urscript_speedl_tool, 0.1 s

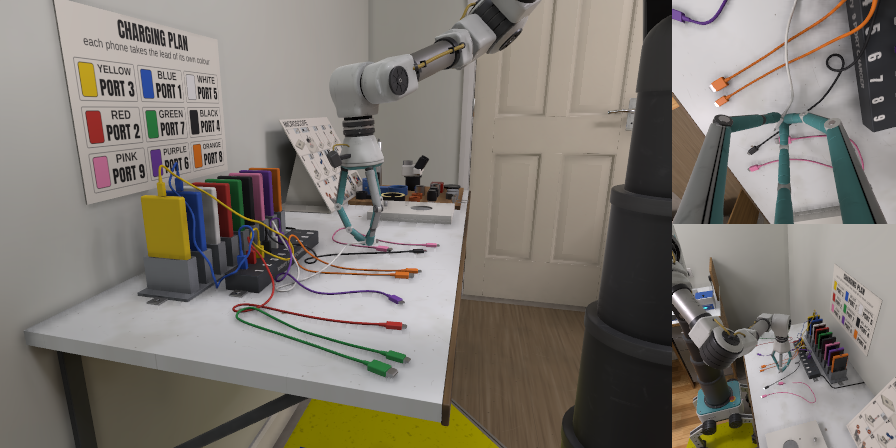R 56 247 833, 7 100 0, -37 2 93, 0, tips 0 -12 197, 4 2 198, -3 2 199. Base. Camera 286, 0 25 97, 100 2 0

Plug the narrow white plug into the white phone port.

speedl(in_tool([0.006, 0.018, -0.010, -0.02, 0.03, -0.77]), a=5)
rq_move(176)
set_thumb([0.000, 0.000, 0.000])
set_index([0.000, 0.000, 0.000])
set_middle([0.000, 0.000, 0.000])
set_base([0.000, 0.000, 0.00])
